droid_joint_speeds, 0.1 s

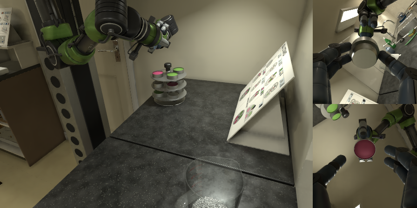R joints 18 5 113 61 -102 -140, 442 -127 1221, -32 91 -26, -86 -17 48, 67, tips 0 -43 146, 12 42 147, -12 42 147. L joints -9 -12 113 69 -86 -46, 422 -57 1206, 32 -91 26, -40 -38 -84, 44, tips 0 31 145, 12 -30 146, -12 -30 146. Torso joints 814. Base. Camera 771 -762 1353, -41 78 -48, 90 43 -7

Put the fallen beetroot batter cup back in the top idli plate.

[-0.01, -0.02, 0.03, 0.00, 0.00, 0.01, 0.46, 0.000, 0.000, 0.000, 0.000, 0.000, 0.000, 0.000, 0.000, 0.000, 0.01, -0.03, 0.03, 0.00, -0.01, 0.00, 0.77, 0.000, 0.000, 0.000, 0.000, 0.000, 0.000, 0.000, 0.000, 0.000, 0.000, 0.000, 0.000, 0.00]
